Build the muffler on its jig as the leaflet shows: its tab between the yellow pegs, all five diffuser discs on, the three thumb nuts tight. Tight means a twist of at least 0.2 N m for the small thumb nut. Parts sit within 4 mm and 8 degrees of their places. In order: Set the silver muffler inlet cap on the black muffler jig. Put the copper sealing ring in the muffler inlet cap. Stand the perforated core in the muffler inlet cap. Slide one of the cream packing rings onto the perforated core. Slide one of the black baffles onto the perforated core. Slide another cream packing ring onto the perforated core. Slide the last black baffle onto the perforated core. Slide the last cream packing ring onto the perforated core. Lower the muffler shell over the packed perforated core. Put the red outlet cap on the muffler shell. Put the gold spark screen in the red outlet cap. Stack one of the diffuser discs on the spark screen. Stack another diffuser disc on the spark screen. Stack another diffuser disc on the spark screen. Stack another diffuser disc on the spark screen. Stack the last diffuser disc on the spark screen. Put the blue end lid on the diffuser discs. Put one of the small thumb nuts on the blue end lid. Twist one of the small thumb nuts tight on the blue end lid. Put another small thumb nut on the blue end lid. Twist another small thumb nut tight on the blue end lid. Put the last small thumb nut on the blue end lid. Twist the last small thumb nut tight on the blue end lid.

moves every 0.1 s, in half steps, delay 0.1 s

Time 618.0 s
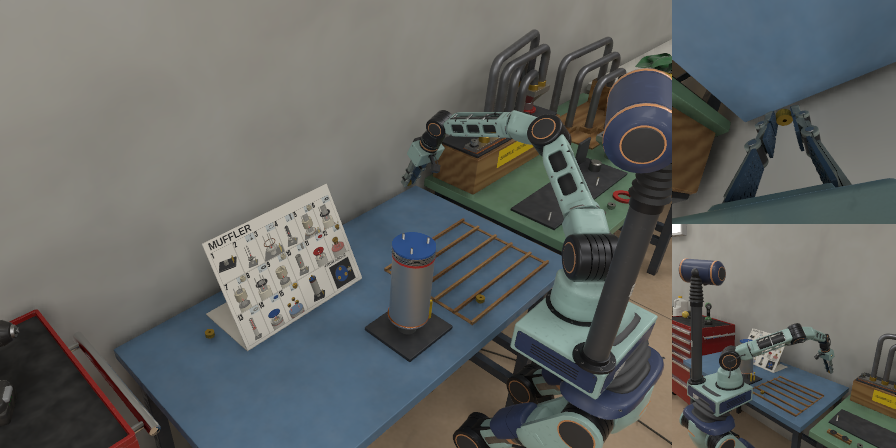C535 R561757693476590536417500444024e637676608

R485432416498464499500
R486436415498464499500
R487438413497462501500e543468478
R484442414497462501500e541476481
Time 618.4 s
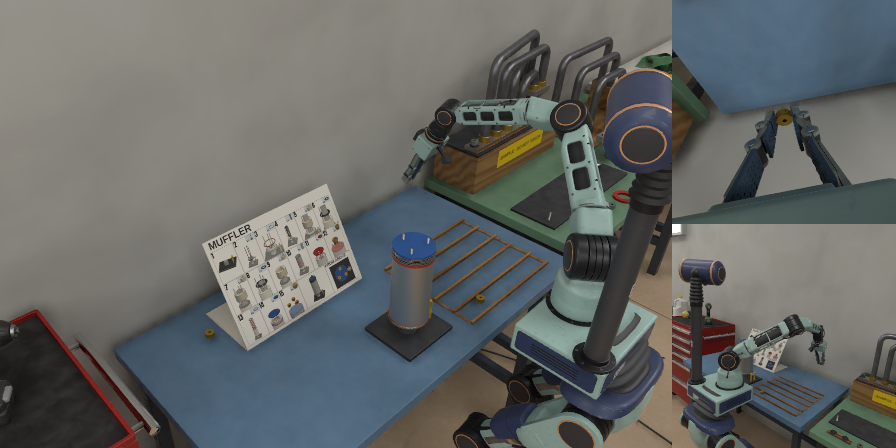C535 R558743675468590529435501424024e647663601

R486444415498462499500e535480482
R484446414498462499500
R488450416497462501500
R488450416497462501500
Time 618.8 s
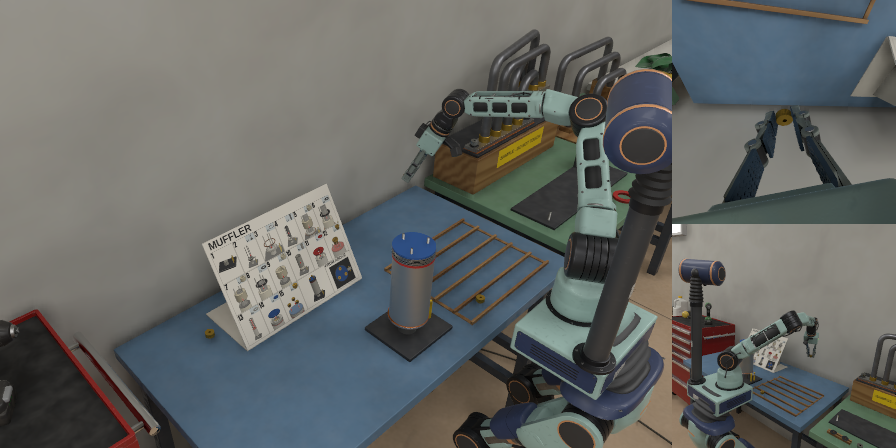C535 R555731656462590519458501409024e655657596

R485452416498462499500
R483454415498462499500
R486454415497462501500e515498495
R489454414497462501500e514502500
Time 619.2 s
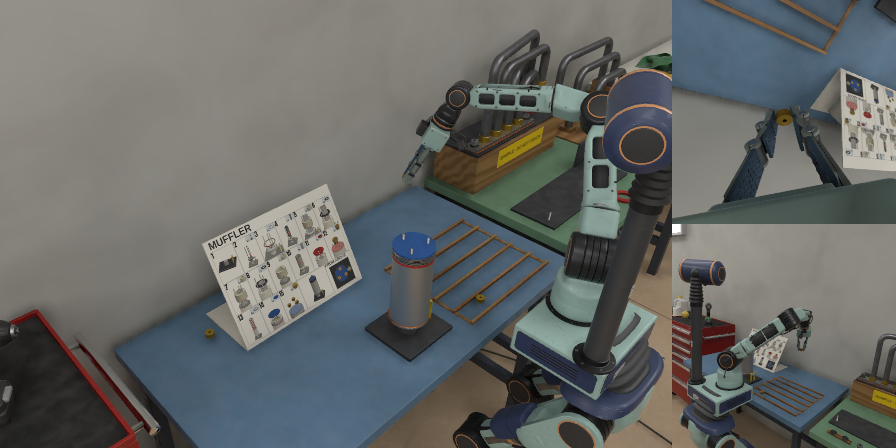C535 R552720638459591507485501401024e659654593

R488456411498460499500e507502500
R485460412500462500500
R485460409497462501500
R486460408497462501500
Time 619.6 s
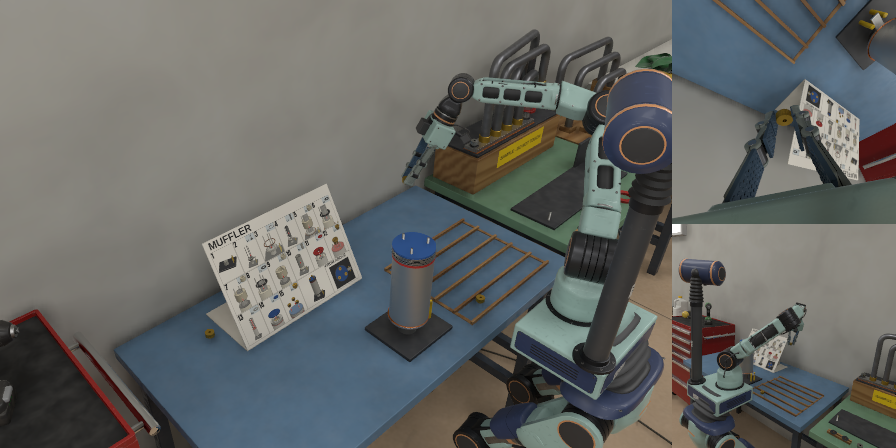C535 R550711618458591495514501401024e661653592

R485462409498462499500
R485462405500462500500
R486464403500462500500e481502507
R487466399497462501500
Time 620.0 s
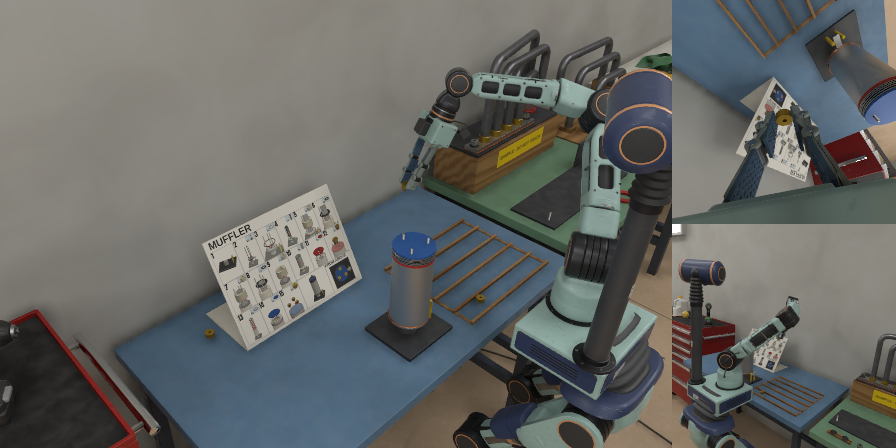C535 R547703598461591484541501409024e659652591

R484470399497464501500
R484472397498464499500
R485476398498466499500
R485480398500470500500
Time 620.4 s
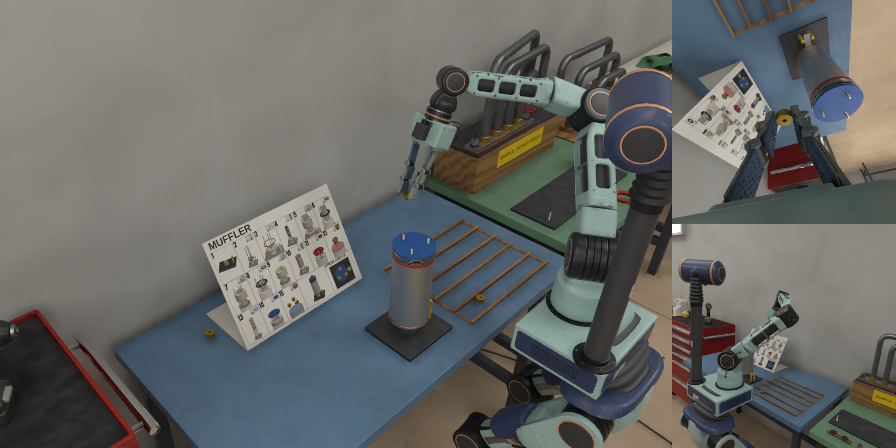C535 R543696575468591473564500423024e653651591

R488484404500474500500
R489490417500478500500e464498501
R490498441497484501500e473504504
R493506462497490501500
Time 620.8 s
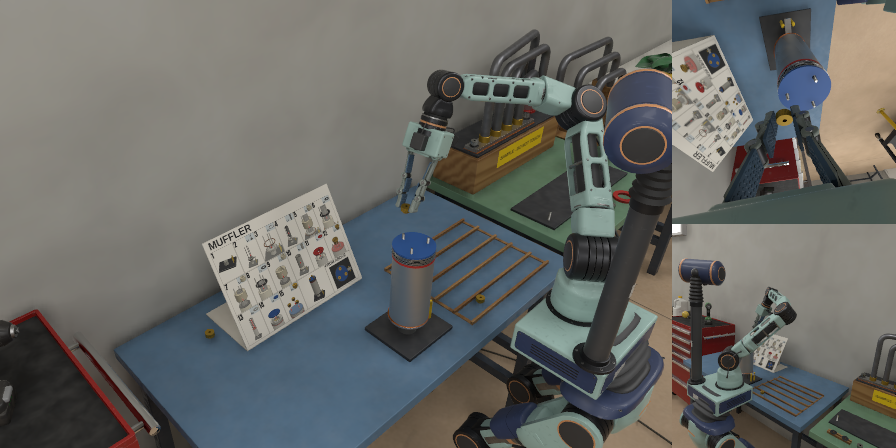C535 R541693556474591468578501437024e645649590

R497512479497494501500
R500514493
R500510500
hold
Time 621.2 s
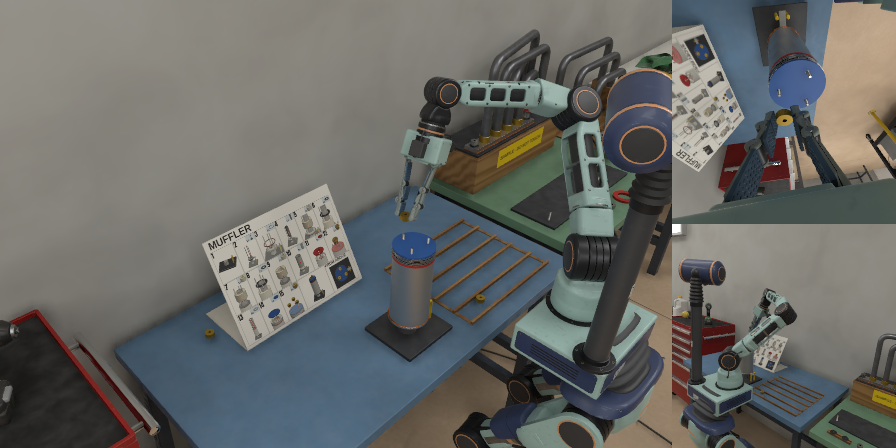C535 R540696552475591466580500440024e642650591

hold
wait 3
R500522504
R500542507
R501542506500500500500
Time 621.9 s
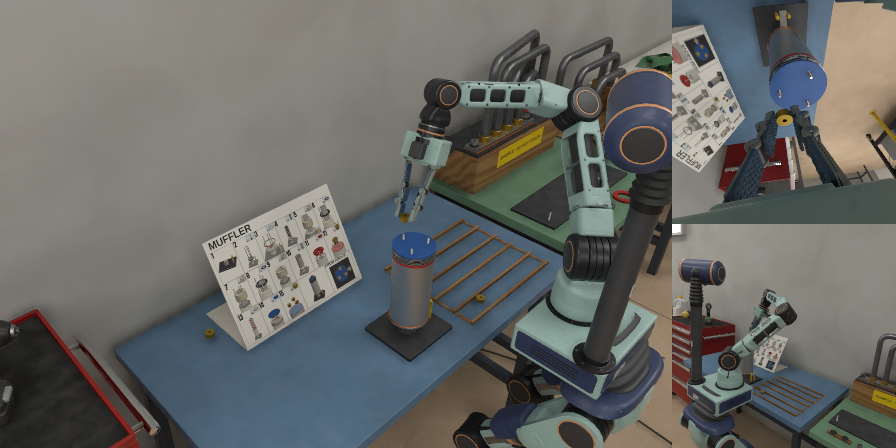C535 R540698552474591466580500440024e643650591

R502530501
R502522501
R502520501
R500518500
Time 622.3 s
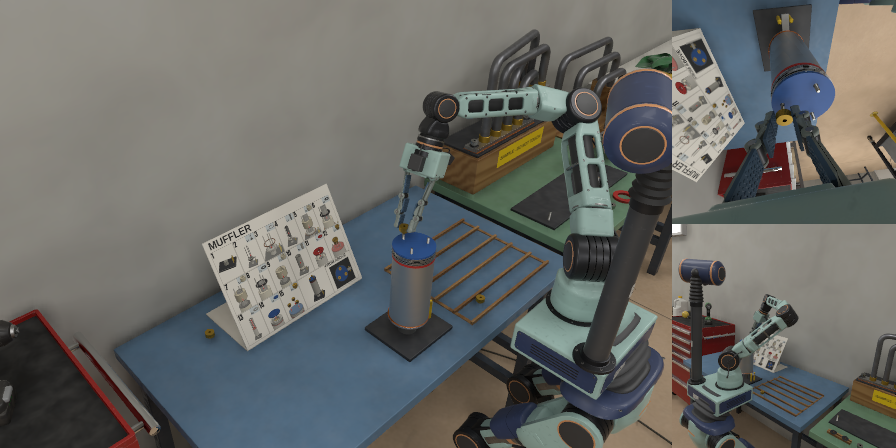C535 R540705553474591466580500440024e643652593

R501518503
R502510501
hold
hold
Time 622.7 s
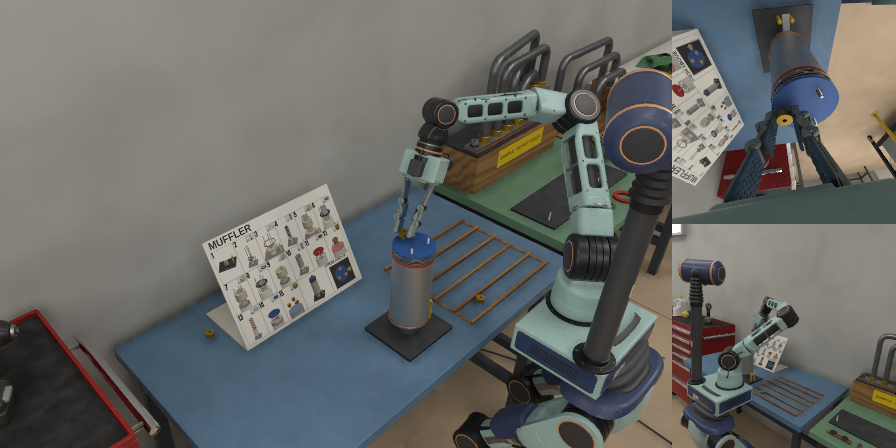C535 R540708552474590466580500440024e644653594

R502502501503500499514
hold
R502502501
hold
